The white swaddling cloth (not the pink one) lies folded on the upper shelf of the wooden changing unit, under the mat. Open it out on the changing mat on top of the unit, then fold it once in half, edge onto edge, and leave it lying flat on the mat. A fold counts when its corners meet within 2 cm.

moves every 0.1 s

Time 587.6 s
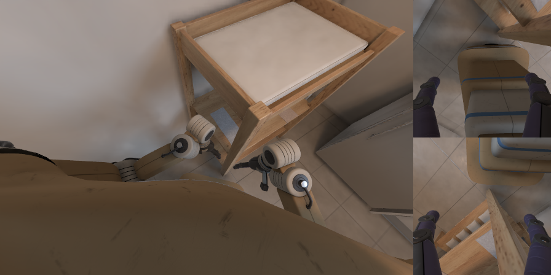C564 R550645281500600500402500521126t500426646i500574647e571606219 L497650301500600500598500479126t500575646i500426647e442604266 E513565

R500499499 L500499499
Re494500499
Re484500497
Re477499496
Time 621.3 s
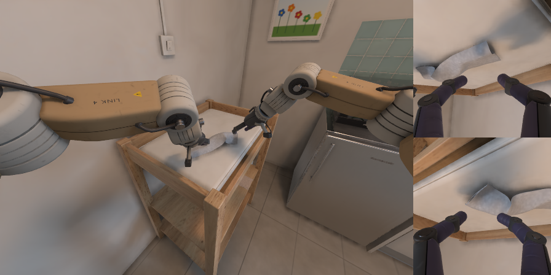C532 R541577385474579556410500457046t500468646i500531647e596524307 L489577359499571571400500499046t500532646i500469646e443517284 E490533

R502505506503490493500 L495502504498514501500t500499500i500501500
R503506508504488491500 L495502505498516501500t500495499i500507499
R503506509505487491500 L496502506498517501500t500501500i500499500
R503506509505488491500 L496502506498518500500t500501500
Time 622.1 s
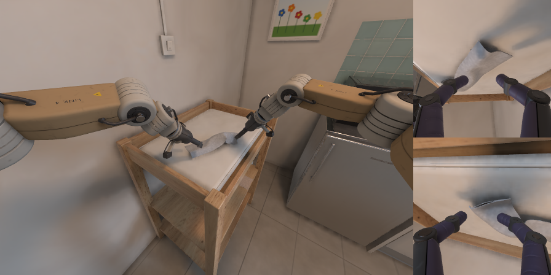C532 R544586393474579556431525432046t500468646i500531647e593527309 L486580365529576559412498547042t500529646i500471647e427520286 E490533

R500519500 L496502506498518501500
R500516499 L495502506498517501500
R500510498 L495503506498517501500
R499502498 L496503506498517501500
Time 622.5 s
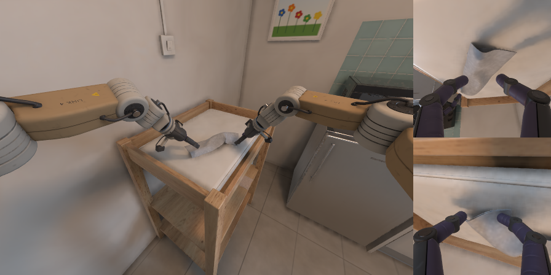C533 R544593393474579556432526431046t500468646i500531647e594531309 L485582368541578547427498568042t500529646i500471647e427522287 E490533

L496503506498517500500
L496503505498516500500
L497502504499512500500
L498499501500509501500
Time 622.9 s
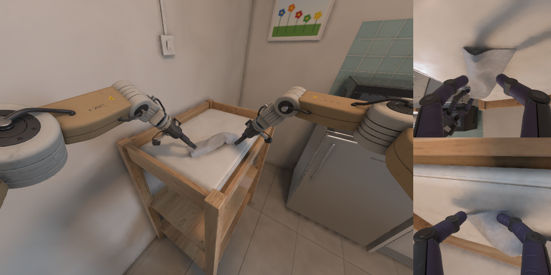C533 R544593393474579556432526431045t500468646i500530646e594531309 L484584371550580534444500583042t500529646i500471647e438528288 E490533

Ri500502501 L498498498500505501500
hold
hold
Ri500502500
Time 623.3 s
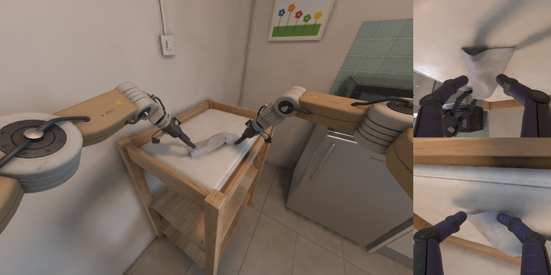C533 R544593393474579556432526431045t500468646i500530647e594531309 L484584371551580531448500586042t500529646i500471647e442530288 E490533

hold
hold
L499499495
L499499494
hold
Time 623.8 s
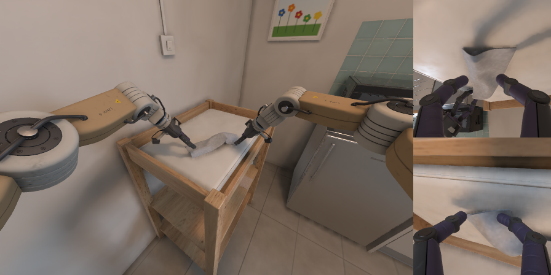C533 R544593393474579556432526431045t500468646i500530646e594531309 L484584371551580531448500585042t500529646i500471647e441529288 E490533

hold
Ri500503501 L498498496
hold
R499499498
R499500498
hold
